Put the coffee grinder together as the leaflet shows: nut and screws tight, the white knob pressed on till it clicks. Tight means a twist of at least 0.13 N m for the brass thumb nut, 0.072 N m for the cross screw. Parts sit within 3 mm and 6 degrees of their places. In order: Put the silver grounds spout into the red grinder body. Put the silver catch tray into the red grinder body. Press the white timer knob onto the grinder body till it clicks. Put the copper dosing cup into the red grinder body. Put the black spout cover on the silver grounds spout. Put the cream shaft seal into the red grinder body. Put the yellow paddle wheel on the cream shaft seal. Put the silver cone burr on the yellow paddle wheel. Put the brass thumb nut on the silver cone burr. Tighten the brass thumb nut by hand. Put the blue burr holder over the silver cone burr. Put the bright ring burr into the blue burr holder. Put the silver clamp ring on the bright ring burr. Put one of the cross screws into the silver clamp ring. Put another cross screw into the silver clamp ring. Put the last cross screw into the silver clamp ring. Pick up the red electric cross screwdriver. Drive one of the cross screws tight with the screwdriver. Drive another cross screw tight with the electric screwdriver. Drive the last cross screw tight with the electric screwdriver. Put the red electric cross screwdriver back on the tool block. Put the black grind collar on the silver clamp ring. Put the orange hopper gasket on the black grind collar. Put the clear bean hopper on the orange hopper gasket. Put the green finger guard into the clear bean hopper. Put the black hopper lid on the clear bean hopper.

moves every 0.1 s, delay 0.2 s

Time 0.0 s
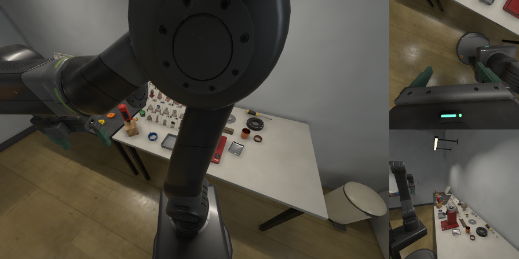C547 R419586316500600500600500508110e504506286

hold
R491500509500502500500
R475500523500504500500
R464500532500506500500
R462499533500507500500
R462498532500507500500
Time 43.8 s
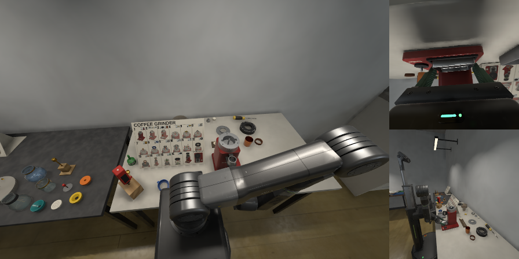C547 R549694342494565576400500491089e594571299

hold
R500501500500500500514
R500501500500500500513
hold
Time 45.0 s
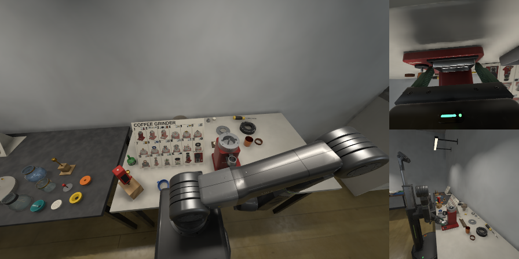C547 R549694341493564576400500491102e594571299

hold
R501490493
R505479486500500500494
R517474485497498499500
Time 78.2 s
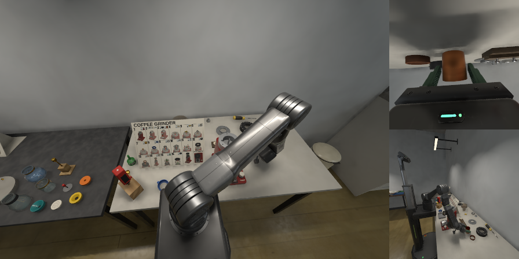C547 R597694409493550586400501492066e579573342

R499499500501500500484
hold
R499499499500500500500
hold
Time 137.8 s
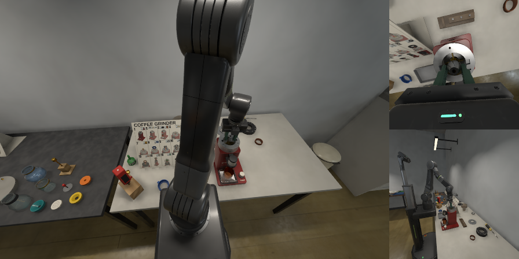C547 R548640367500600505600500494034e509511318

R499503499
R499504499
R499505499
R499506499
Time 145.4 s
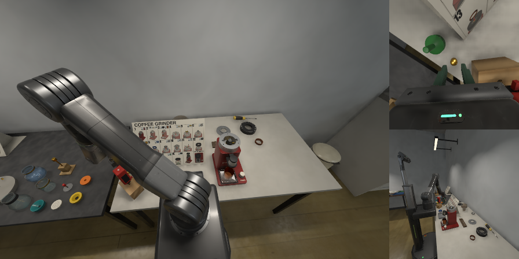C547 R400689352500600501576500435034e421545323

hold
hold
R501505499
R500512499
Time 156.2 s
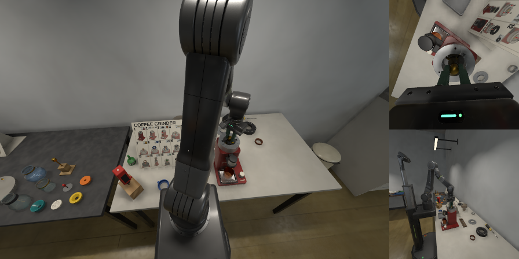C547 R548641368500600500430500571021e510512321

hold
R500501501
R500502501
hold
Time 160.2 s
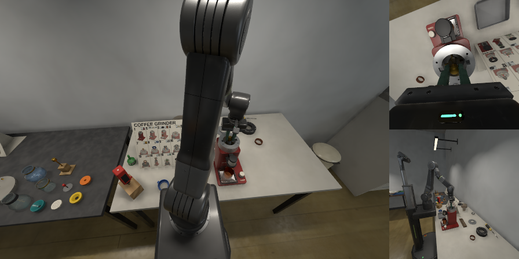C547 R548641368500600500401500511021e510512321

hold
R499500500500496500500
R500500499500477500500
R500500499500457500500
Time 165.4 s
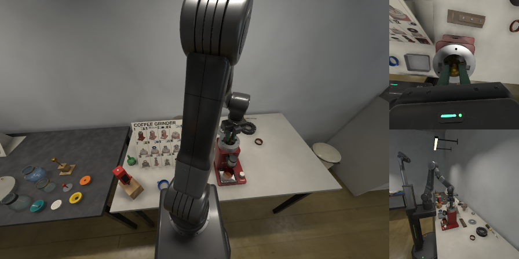C547 R548641368500600500598500518021e510512321

R499499499500553501500
R499499499500553501500
R499499499500554500500
R499499499500554500500
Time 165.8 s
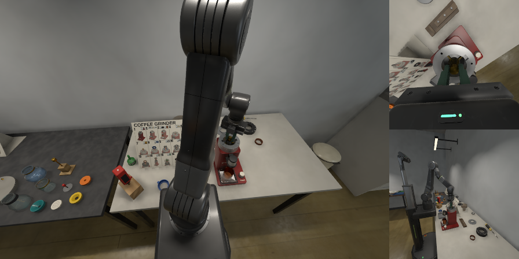C547 R548641368500600501574500433021e510512321

R499499499500553500500
R499499499500553500500
R498499499501553500500
R498499499501553500500
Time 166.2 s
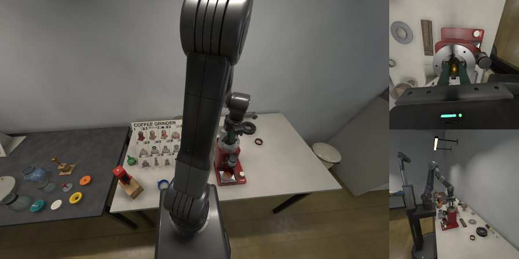C547 R548642368501600500502500400021e510512321

R498499499500553501500
R498499500500553501500
R498499500500553500500
R499499500500553500500
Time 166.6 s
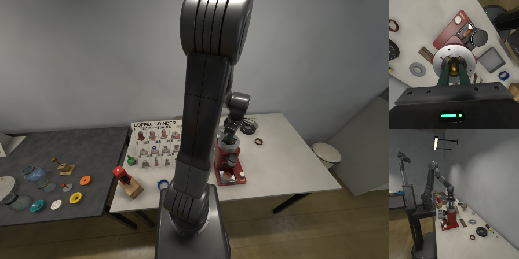C547 R548642367500600500428500430021e510512321

R498499500501553500500
R498499500501549500500
R498499500500531500500
hold
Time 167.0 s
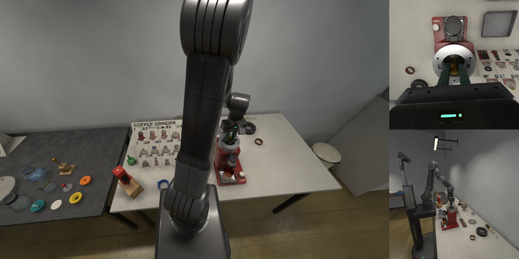C547 R547642367500600500400500502021e510512321

hold
hold
R498498500500499500509
hold
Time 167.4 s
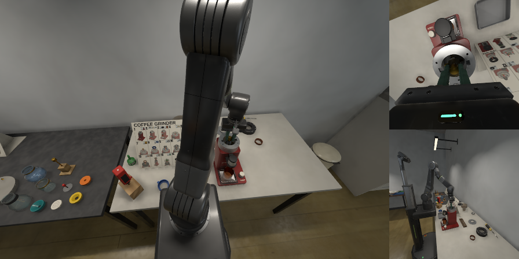C547 R547642367501600500401501511021e510512321

hold
hold
hold
R500500499
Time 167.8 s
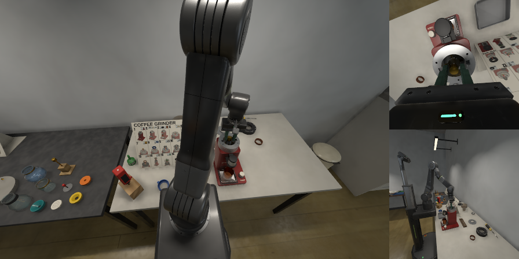C547 R547641368501600500401501511030e510512321

R500500499500488500500
R499500499500467500500
R499499499500452500500
R500499500500447500500
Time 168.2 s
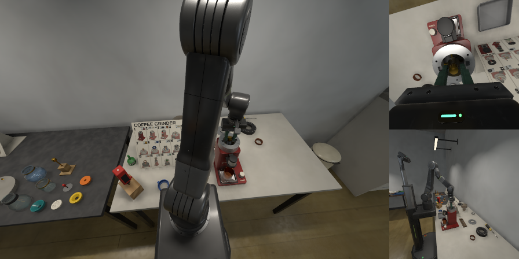C547 R547641367501600500401501487030e510512321

R500499500500447500500
R500500499500447500500
R499500499500447500500
R499500499500447500500
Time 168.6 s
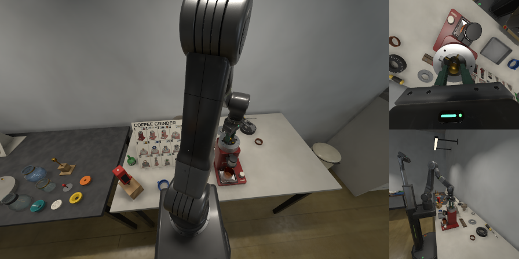C547 R548641368501600500441501419030e510512321

R499499499500447500500
R500499499500447500500
R500500500500447500500
R499500500500447500500
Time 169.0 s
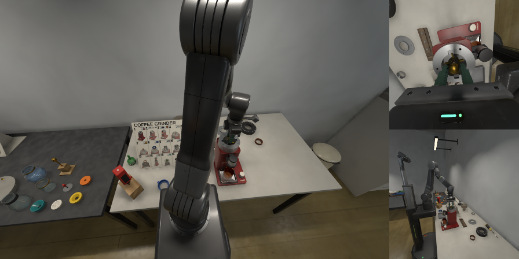C547 R548641368500600501518501402030e510512321

R499500499500447499500
R500499498500447499500
R500499499500447500500
R500499500500447500500
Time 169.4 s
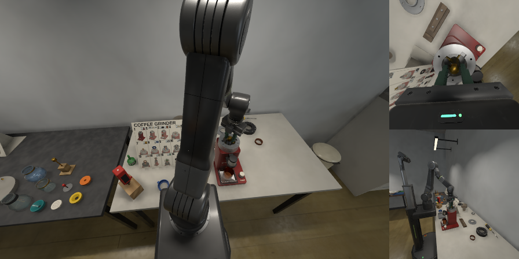C547 R548641367500600501584500446030e510512321

R500500500500447500500
R499500499500447499500
R499500499500447499500
R499499499500447500500
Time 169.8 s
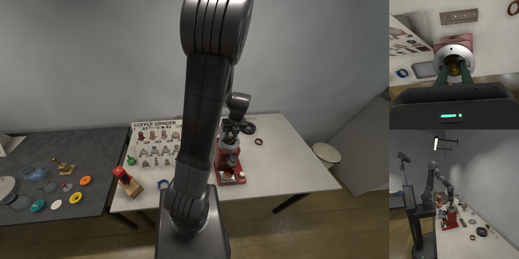C547 R548641368500600501597500524030e510512321

R500499500500447500500
R500500500500447499500
R499500499500447499500
R499500499500447500500
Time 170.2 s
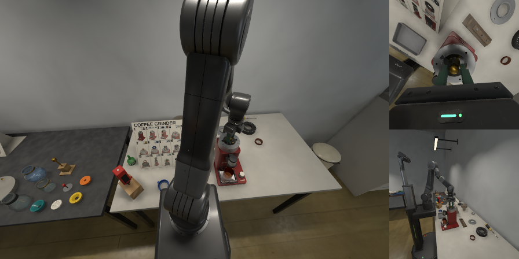C547 R548641368500600500549500587030e510512321

R500499499500447500500
R500499499500447500500
R499500499500447500500
R499500500500447499500
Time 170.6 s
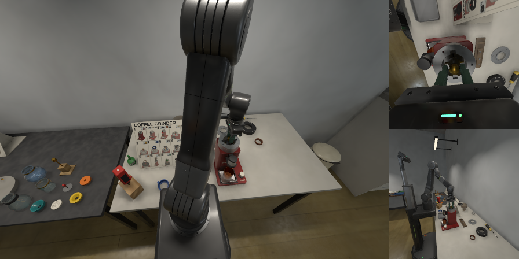C547 R548641367500600500471500596030e510512321

R499499500500459499500
R499499499500480500500
hold
hold
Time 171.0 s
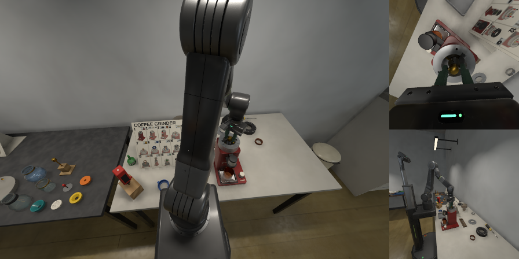C547 R548641367500600500423500564030e510512321

hold
R500500500500501500489
hold
R499500500
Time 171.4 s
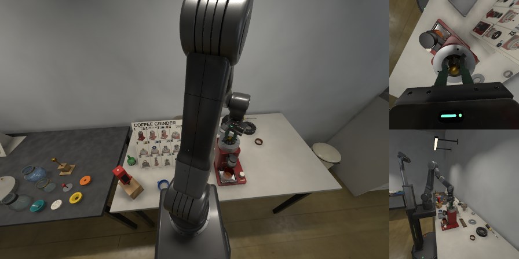C547 R548641368500600500423500564030e510512321

R499500500500503500500
R499500499500522500500
R499500499500543500500
R499500499500552500500
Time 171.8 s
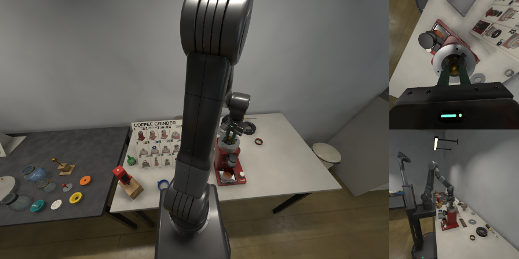C547 R548641368500600500433500574021e510512321

R499500499500553500497
R499500499500553500497
R499499499500553500497
R499499499500553500500
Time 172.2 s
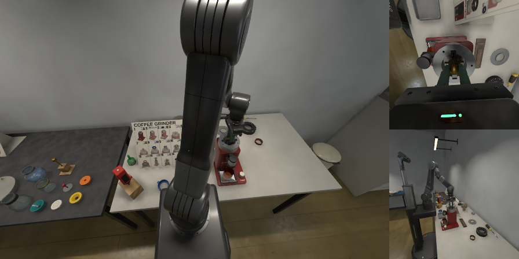C547 R548642368500600500497500600021e510512321

R499499499500553500500
R499499499501553500500
R499499499501553500500
R499499499500553500500
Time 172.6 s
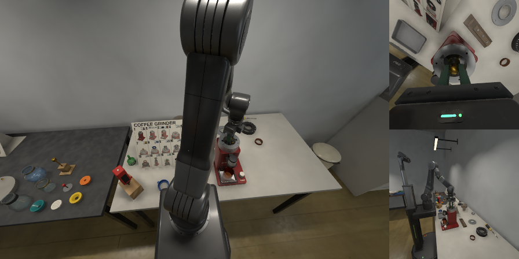C547 R548642368500600500577500563021e510512321

R499499500500553500500
R499499500500553500500
R499499500500553501500
R499499500501553501500
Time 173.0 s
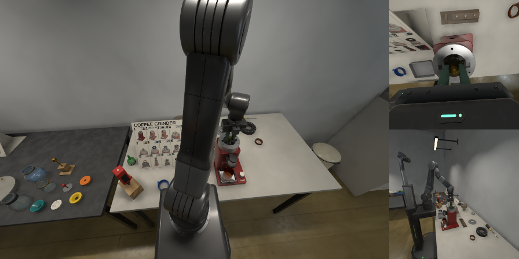C547 R548642368500600500599500487021e510512321

R499499500501553500500
R499499500500553500500
R499499500500553500500
R499499500500553500500
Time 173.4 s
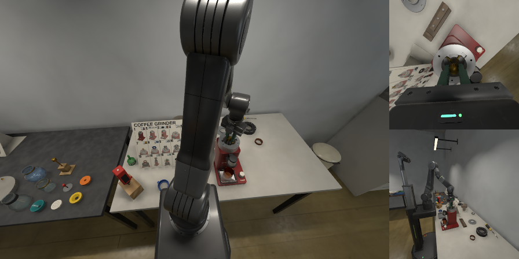C547 R548642368500600500559500419021e510512321

R499499500501553500500
R499499500501554500500
R500499499500554500500
R500499499500553500500
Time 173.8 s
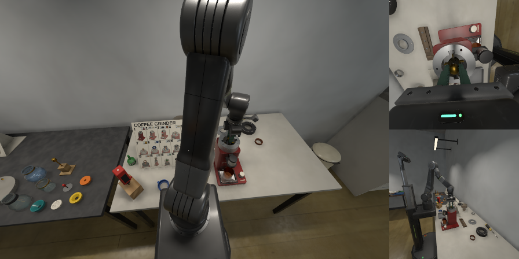C547 R548642368501600500481501402021e510512321

R500499499501553500500
R499499499501553500500
R499499499500553500500
R499499499500553500500
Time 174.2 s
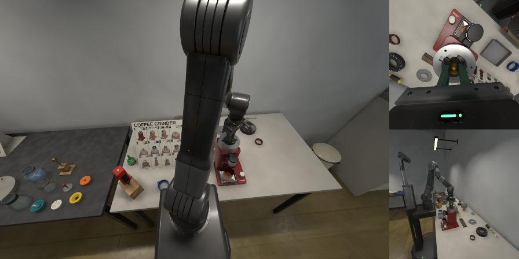C547 R548642367501600500422501438021e510512321

R499499499501549500500
R499499499501530500500
R499498499500511500500
hold
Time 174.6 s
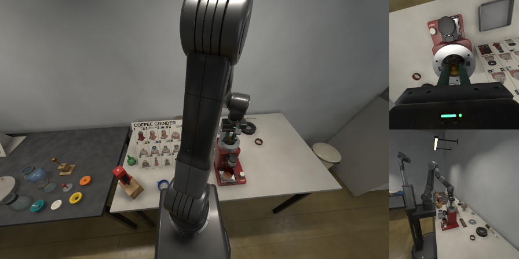C547 R548642367501600500400501509021e510512321

hold
hold
hold
hold
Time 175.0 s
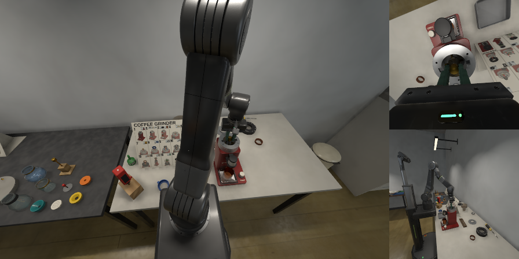C547 R548642367501600500401501512021e510512321

R499497499
hold
hold
R499497499500500500509
